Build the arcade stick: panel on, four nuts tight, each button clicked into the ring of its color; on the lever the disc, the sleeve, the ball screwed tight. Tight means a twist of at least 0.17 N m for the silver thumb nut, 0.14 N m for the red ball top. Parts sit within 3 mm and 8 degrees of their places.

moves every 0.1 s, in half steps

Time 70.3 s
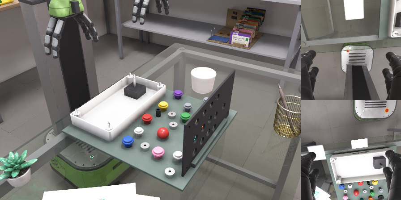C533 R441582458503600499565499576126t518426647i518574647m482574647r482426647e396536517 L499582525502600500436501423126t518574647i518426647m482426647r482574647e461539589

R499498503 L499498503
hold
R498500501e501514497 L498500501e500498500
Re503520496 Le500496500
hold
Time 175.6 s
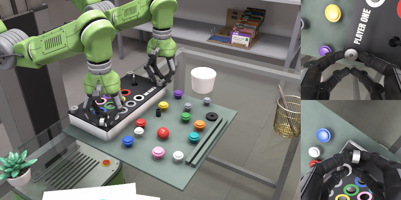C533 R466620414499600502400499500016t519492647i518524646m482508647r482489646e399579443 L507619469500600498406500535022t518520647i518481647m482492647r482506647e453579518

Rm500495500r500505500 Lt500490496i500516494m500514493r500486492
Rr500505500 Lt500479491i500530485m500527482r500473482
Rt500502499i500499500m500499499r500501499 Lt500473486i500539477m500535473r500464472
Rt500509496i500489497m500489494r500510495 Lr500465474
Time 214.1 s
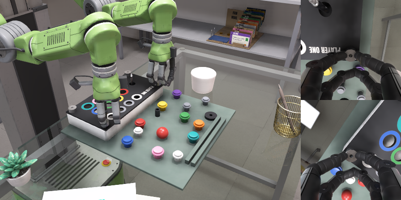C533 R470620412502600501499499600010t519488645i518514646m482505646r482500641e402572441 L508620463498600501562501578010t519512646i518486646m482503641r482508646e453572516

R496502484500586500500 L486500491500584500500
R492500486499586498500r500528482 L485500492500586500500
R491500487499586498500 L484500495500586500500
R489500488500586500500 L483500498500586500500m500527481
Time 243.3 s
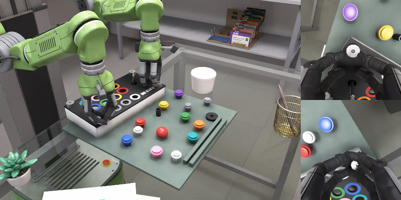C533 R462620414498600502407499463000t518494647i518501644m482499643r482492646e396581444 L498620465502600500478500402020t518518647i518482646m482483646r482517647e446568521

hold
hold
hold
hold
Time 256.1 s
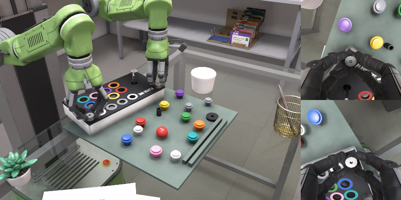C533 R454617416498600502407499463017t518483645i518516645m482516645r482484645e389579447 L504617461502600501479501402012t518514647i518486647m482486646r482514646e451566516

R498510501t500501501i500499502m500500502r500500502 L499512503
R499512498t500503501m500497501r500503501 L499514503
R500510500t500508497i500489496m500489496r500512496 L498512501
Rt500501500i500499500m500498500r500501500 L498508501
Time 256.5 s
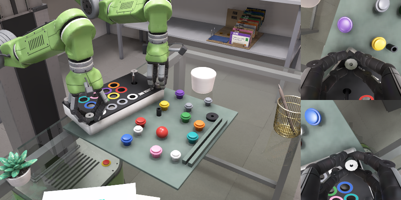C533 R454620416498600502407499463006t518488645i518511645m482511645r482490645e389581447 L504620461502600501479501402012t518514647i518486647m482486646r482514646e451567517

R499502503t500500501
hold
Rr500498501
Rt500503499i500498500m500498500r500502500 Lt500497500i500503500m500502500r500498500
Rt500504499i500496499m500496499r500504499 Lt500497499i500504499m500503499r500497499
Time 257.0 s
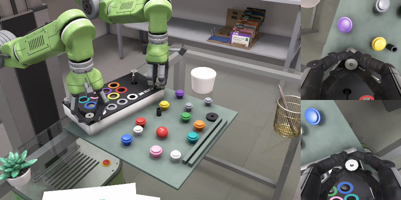C533 R454620416498600502407499463009t518488647i518513646m482513646r482487646e388581447 L504620461502600500479501402009t518512647i518487647m482487646r482513646e451567517

Rt500508497i500490496m500490496r500510496 Lt500492497i500511496m500511496r500489496
Rt500501500i500499500m500499500r500501500 Lt500487494i500518491m500518492r500482492
Rt500504499i500494498m500494498r500506498 Li500517492
Rt500497501i500503502m500504502r500497502 Lt500498499i500504498m500503499r500497499
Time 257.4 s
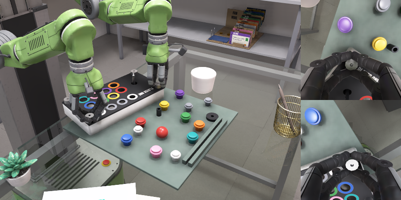C533 R454620416498600502407499463000t518492645i518507645m482507645r482493645e388581447 L504620462502600501479501402000t518506644i518495644m482494643r482506643e451568517

Ri500503502 Lt500502501i500499501m500499501r500502501
Rt500497501i500504502m500504502
Ri500503502m500503502
Ri500501501m500501501
R502500499i500500499 Lt500499500
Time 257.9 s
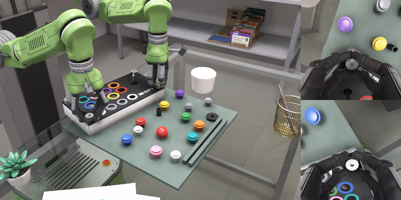C533 R454620416498600502407499463006t518489646i518512647m482512647r482490646e388581447 L504620462502600500479501402000t519508645i518493645m482492645r482508645e451568517

R504500498i500499499 L501500502
R508500498m500499499 L502500504r500499500
R513500495 L501498506
R519498492 L502498508t500501500m500500501r500500501
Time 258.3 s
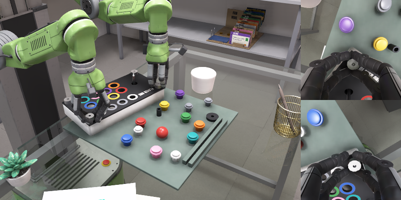C533 R456620415498600502407499463005t518489646i518511646m482512647r482490646e390581446 L505620462502600500479501402000t519507645i518492645m482492645r482508645e451568517

R522498490m500499500 L503500510t500501501i500500501m500499501r500501501
R523500488 L503500510t500502501i500499501
R523500488 L504500512
R521500489 L504500512t500502501i500498501m500498501r500502501
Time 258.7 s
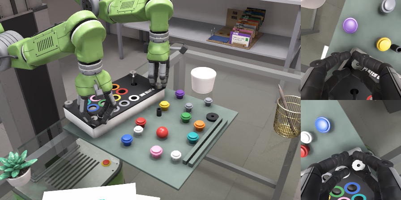C533 R461620413498600502407499463006t518489646i518511646m482512647r482490646e395580444 L505620464502600500479501402001t519509646i518492646m482492646r482509646e451568518

R522500490 L503502510
R520500491 L502502508r500501500
R515500494 L501500506
R510500497 L502502504
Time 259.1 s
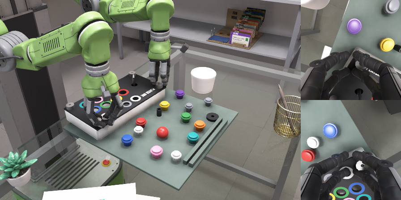C533 R465620412498600502407499463005t518489646i518511647m482511646r482490646e399580442 L506620466502600500479501402004t519510647i518490646m482491646r482510646e450567519

R505500497 L502502504
hold
hold
hold
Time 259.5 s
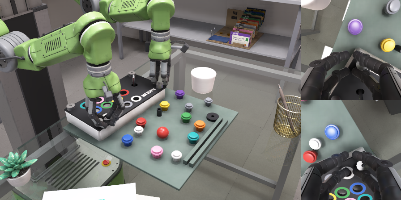C533 R466620412498600502407499463005t518489646i518510646m482511646r482490646e400580442 L506620466502600500479501402004t519510647i518490646m482490646r482510646e451567519

hold
hold
hold
hold
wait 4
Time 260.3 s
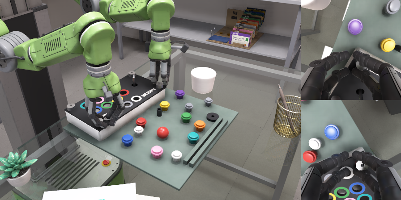C533 R466620411498600502407499463005t518489646i518510647m482511646r482490646e400580442 L506620466502600500478501402004t519510647i518490646m482490646r482510646e450567519

hold
hold
hold
hold
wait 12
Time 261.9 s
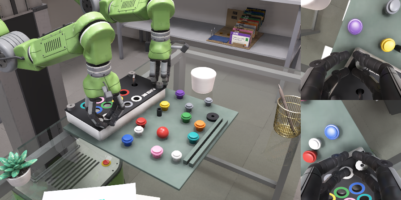C533 R466620412498600502407499463005t518489646i518510646m482511646r482489646e400580442 L506620466502600500479501402004t519510647i518490646m482490646r482510646e450567519

hold
hold
hold
hold
hold
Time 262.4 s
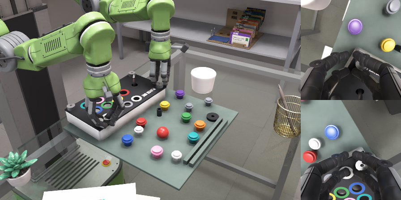C533 R466620412498600502407499463005t518489646i518510646m482511646r482489646e400580442 L506620466502600500479501402004t519510647i518490646m482490646r482510646e450567519

hold
hold
hold
hold
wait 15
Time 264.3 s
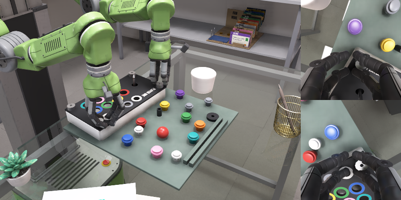C533 R466620412498600502407499463005t518489646i518510646m482511646r482489646e400580442 L506620466502600500479501402004t519510647i518490646m482490646r482510646e451567519

R500494500 L500492500
R500486500 L501480502
R500478500 L507466510i500499500m500499500r500501500
R496478500500498500500t500497500i500504500m500503500r500497500 L515460524e507492501
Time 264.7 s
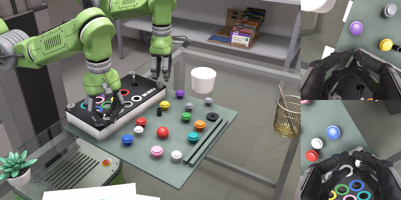C533 R466617411498600502407499463005t518489646i518510646m482511647r482489646e400579442 L508615468502600500479501402004t519511647i518490647m482490647r482510646e451566519

R484486504500494500500t500494500i500507500m500507500r500494500 L531462545i500499500e512498505
R472494508500490500500t500497500i500503500m500503500r500497500 L546468561e516498509
R467498511500488500500t500494500i500506500m500506500r500493500 L548478565e518496508
R470500512500490500500t500492500i500509500m500508500r500491500 L542488557e517500507
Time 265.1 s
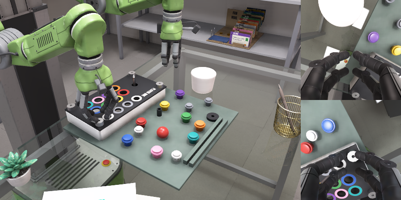C533 R461616413498600502410499456018t518483646i518517646m482517647r482483646e396578443 L517609481502600500479500402005t519511647i518489647m482489647r482511646e454565521

R481502508500494500500i500508500 L528496540
L517500523
L507500510
hold
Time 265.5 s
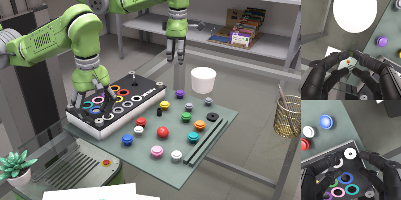C533 R459616413498600502411499454030t518477646i518523646m482523647r482477646e394579444 L521609485501600500479501402005t519511647i518489647m482489647r482511646e456565522

R498498501
hold
R498500501
R498506501
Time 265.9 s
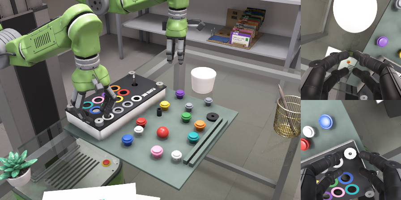C533 R459616413498600502411499454030t518477646i518523646m482523647r482476646e394579444 L521609485502600500479501402005t519511647i518489647m482489647r482511646e455565522

R499514503
R501516502
R500514500t500502500i500498500m500497500r500502500
Rt500505500i500495500m500495500r500505500
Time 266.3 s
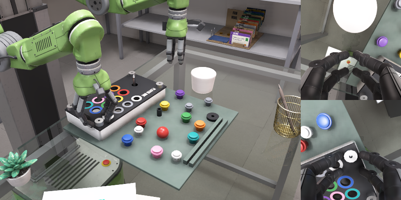C533 R459620413498600502411499454029t518478646i518522646m482522647r482477646e394581444 L521609485502600500479501402005t519511647i518489647m482489647r482511646e455565522

R498502501m500495500
Rt500505500i500495500m500495500r500505500
Rt500505500i500495500m500495500r500505500
Rt500499500i500499500m500495500r500505500
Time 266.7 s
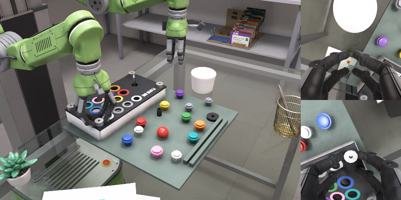C533 R459620413498600502411499454020t518483647i518518647m482516647r482483646e394581444 L521609485502600500479501402005t519511647i518489647m482489647r482511646e455565522

R500498500500502500500t500499500i500501500m500495500r500505500
R500500500500510500500i500501500m500495500r500505500
R501500502500524500500m500495500r500505500
R505498504500542500500m500494500r500505500
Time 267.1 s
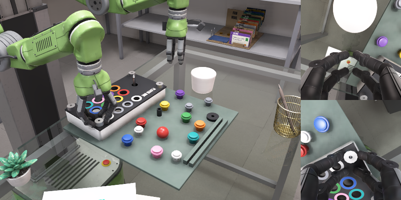C533 R460620414498600502406499467022t518481647i518519647m482510647r482489647e394581444 L521609485502600500479501402005t519511647i518489647m482489647r482511646e455565522

R507498505500558500500m500494500r500505500
R509500504500572500500m500494500r500505500
R512500501500584500500r500505500
R512500498500588500500t500507498i500491497m500493496r500507497
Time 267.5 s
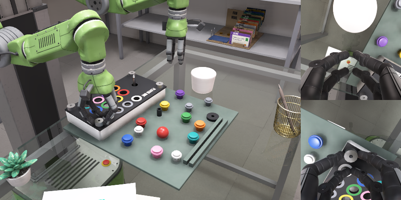C533 R462620415499600503403499524022t518481647i518520647m482505647r482493647e395577444 L521609485502600500479501402005t519511647i518489647m482489647r482511646e455565522

R512500496500590500500t500512496i500483494m500485492r500514493
R511498494499590498500t500515494i500478491m500481489r500518489
R510498493499588498500
R509498491500590500500
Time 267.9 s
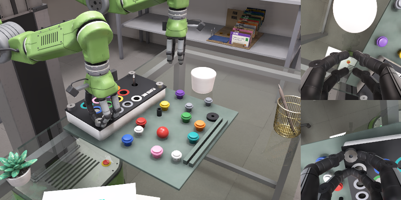C533 R465620414501600503440499580016t518484646i518516646m482504646r482495646e397574443 L521609485502600500479501402005t519511647i518489647m482489647r482511646e455565522

R507498487500590500500e512488493
R504498486500588500500e508494494
R502498487499590498500e504488495 Le502502499
R500498487497590499500e501484497 Le502504499
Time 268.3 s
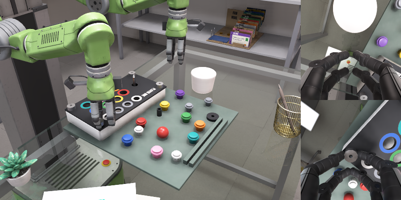C533 R467620412503600501504499600017t518484646i518517646m482504646r482494646e398571442 L521609485502600500479501402005t519511647i518489647m482489647r482511646e455565521

R496498488500590500500
R492498489500590500500
R489498488500590500500
R488498490500590500500e497498499
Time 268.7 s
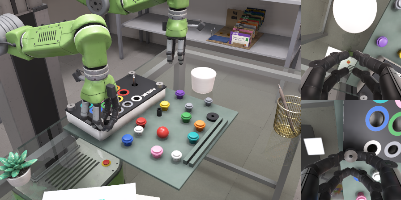C533 R466620409503600500567499575018t518483646i518517646m482504646r482494646e398567442 L521609485502600500479501402005t519511647i518489647m482489647r482511646e456566521

R486498491500588500500e497504499
R486498494500588500500e496504500
R484498495500590500500e492500502
R483498498500590500500e492502502
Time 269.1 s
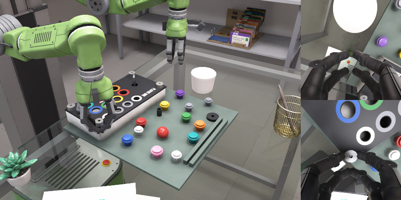C533 R464620407502600498599498516016t518484646i518516646m482504646r482494646e396568442 L521609485502600500479501402005t519511647i518489647m482489647r482511646e456566521

R482498500500590500500e493502504
R483498502500590500500e491502505
R485500506500590500500e491502505
R486500508501590502500e491502505
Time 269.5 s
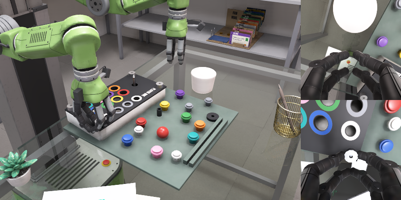C533 R462620406500600497586499450017t518484646i518517646m482504646r482493646e393569443 L521609485502600500479501402005t519511647i518489647m482489647r482511646e456566521

R489500508501588502500e493504504
R490500510500588500500e491502505
R491498514500590500500e492502506
R494498514500590500500e494500506
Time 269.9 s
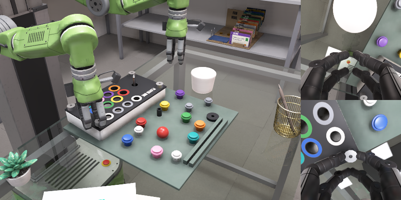C533 R459620408498600498535499406013t518486646i518515646m482503645r482494645e391569445 L521609485502600500479501402005t519511647i518489647m482489647r482511646e456566521

R497500515500590500500e496502505
R499500514500590500500e497500504
R501500515500590500500e499500503
R505498513500590500500r500518491e499498503
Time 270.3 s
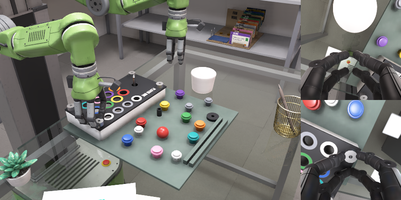C533 R458620410497600500468499405012t518486645i518514645m482503645r482495645e390569445 L521609485502600500479501402005t519511647i518489647m482489647r482511646e456566521

R505498513500584500500t500509497i500486495m500486493r500514494e501502502
R503498510500552500500t500502499i500496499m500496498r500504499e502502499
Rt500499500i500501500m500501500r500499500
Rt500497500i500502500m500503500r500497500
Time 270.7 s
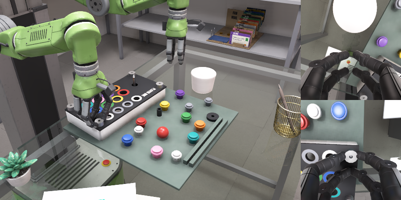C533 R459620412497600501440499420015t518485646i518516646m482505646r482494646e390569446 L521609485502600500479501402005t519511647i518489647m482489647r482511646e456566521

Rt500496500i500503500m500504500r500495500
Rt500496500i500503500m500504500r500495500
Rt500493500i500507500m500511500r500488500
Rt500493501i500507501m500515501r500487501
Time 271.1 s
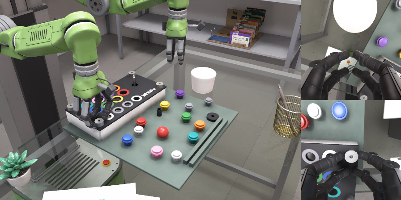C533 R459620412497600501440499420026t518479646i518521646m482512646r482485646e390569446 L521609485502600500479501402005t519511647i518489647m482489647r482511646e456566521

Rt500496501i500505501m500514501
Rt500500501i500501501r500494501
R499498498500494500500t500501500i500499500
R496498493500452500500r500498500
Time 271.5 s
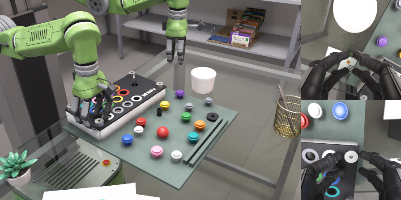C533 R459620412497600501446499416031t518477646i518524647m482523647r482478647e391569446 L521609485502600500479501402005t519511647i518489647m482489647r482511646e456566521

R495498487500408500500
R498498483499388498500
R501498486500384500500
R505496488500384500500
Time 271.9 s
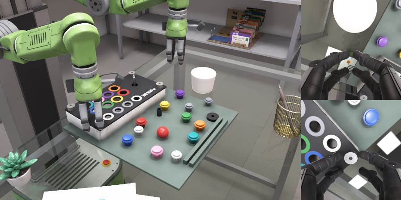C533 R460620408498600498527499404030t518477646i518523647m482523647r482477646e392573444 L521609485502600500479501402005t519511647i518489647m482489647r482511646e456566521

R508496489500384500500
R510498493500384500500
R510500497500384500500
R509498500500384500500
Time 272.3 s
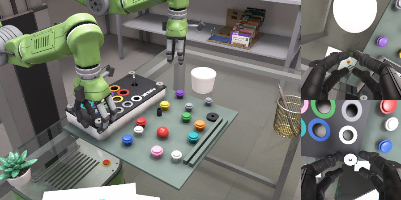C533 R463620408500600497592499460030t518477646i518523647m482523647r482477646e395576443 L521609485502600500479501402005t519511647i518489647m482489647r482511646e456566521

R509498500500384500500
R509498500500384500500
R508498502500384500500e512502496
R507498505500386500500
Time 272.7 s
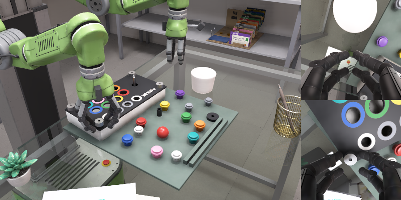C533 R465619409502600498589499546030t518477646i518523647m482523647r482477646e398578442 L521609485502600500479501402005t519511647i518489647m482489647r482511646e456566521

R506500508500384500500e504498500 Le502502499
R505500509500384500500e504498500
R503498510500384500500e503498501
R501500511500384500500e501502502
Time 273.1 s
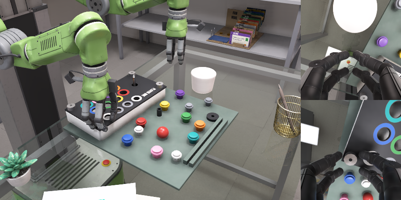C533 R465619412502600500521499598030t518477646i518523647m482523647r482477646e398578442 L521609485502600500479501402005t519511647i518489647m482489647r482511646e456566521

R499500512500384500500e499502503
R499500512500384500500e499502503
R498498513502384499500e497498504
R495498512502384499500e495502503
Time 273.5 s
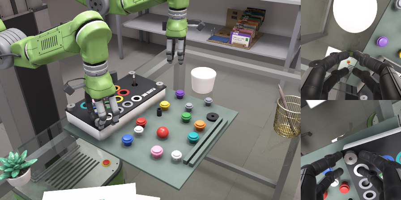C533 R464619413501600503438498578030t518477646i518523647m482523647r482477646e398578443 L521609485502600500479501402005t519511647i518489647m482489647r482511646e456566521

R492500511500384500500e491500505 Le500492500
R488502511500384500500e489502506
R487500509499384498500e489508506
R483500507499384498500
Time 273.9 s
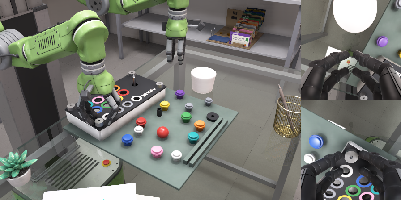C533 R461620414499600502400499501030t518477646i518523647m482523647r482477646e395579444 L521609485502600500479501402005t519511647i518489647m482489647r482511646e456566521

R482500505500392500500
R489500501500434500500
R496500500500478500500
hold
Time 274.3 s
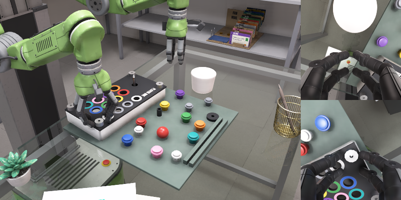C533 R460620414498600502408499461030t518477646i518523647m482523647r482477646e394582444 L521609485502600500479501402005t519511647i518489647m482489647r482511646e456566521

hold
Rt500504500i500494500m500495500r500505500
hold
Rt500504500i500494500m500495500
Rt500504500i500500499m500495500r500505500
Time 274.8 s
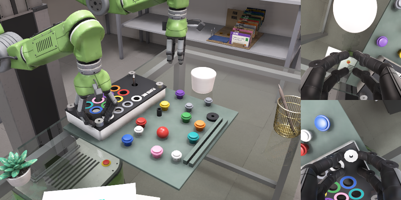C533 R460620414498600502408499462022t518481646i518519647m482519647r482481646e394581444 L521609485502600500479501402005t519511647i518489647m482489647r482511646e456566521

Rt500504500i500502500m500495500r500505500
Rt500504500i500502500m500495500r500505500
R500500500500506500500t500499500m500494500r500505500
R500500500500516500500m500495500r500505500
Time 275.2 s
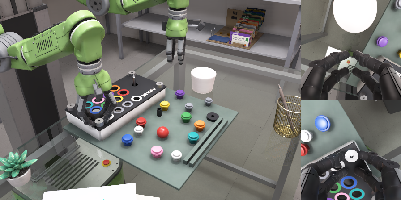C533 R460620414498600502407499463021t518484647i518520647m482513647r482486647e394581444 L521609485502600500479501402005t519511647i518489647m482489647r482511646e456566521

R503500501500532500500t500499500m500494500r500505500
R505500502500550500500m500494500r500505500
R508502502500566500500m500494500r500505500
R512502501500580500500m500495500r500505500
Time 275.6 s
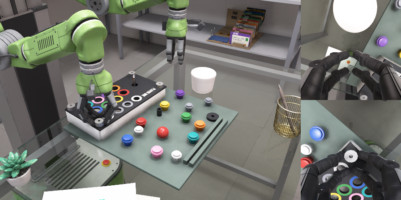C533 R461620415499600502400499498023t518482647i518520647m482508647r482492647e395579444 L521609485502600500479501402005t519511647i518489647m482489647r482511646e456566521

R512502498500588500500t500504499i500494498m500495497r500504498
R512502496500590500500t500510497i500486496m500488494r500511495
R510502493499588498500t500502500i500498500m500498500r500502500
R507500492499588498500t500502499i500496499m500494498r500506498
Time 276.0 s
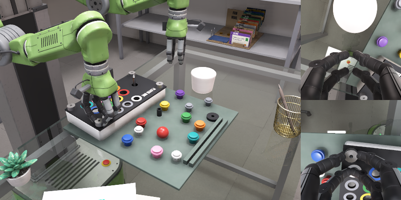C533 R464620414500600503421499561014t518486646i518516646m482505646r482495646e396576443 L521609485502600500479501402005t519511647i518489647m482489647r482511646e456566521

R504500491500590500500t500507497i500489496m500486494r500513494
R503500489500590500500t500513494i500481492m500479489r500520489
R502500487500590500500
R501500486500590500500m500481490
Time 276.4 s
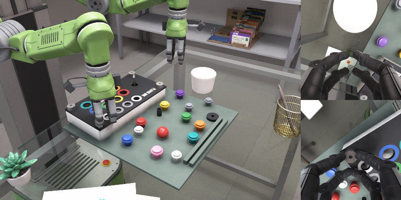C533 R466620413502600502478499597011t518487645i518514645m482503646r482496646e398572443 L521609485502600500479501402005t519511647i518489647m482489647r482511646e456566521

R500498487500590500500t501511496e503494496
R496498488499590498500
R493500488499590498500
R492500489500590500500
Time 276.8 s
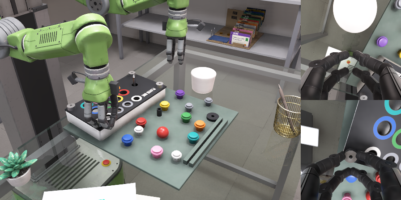C533 R467620410503600500545499589013t518486646i518515645m482504646r482495646e398569442 L521609485502600500479501402005t519511647i518489647m482489647r482511646e456566521

R491500491500588500500
R489500492500588500500e496494500
R486500496500590500500e494500501
R486500499500590500500t500512495m500480489r500519490e494504501
